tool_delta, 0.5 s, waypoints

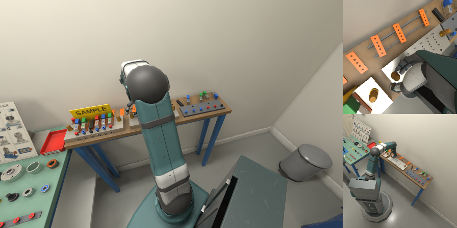R -234 534 559, -53 80 -28, 71 60 37, 37, tips 15 21 125, 23 72 125, 6 73 125. Base. Head -53 44. Camera 600, 0 69 72, 100 0 0

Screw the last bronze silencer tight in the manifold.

R503498502500421396501t500500500i500500500 B500500500
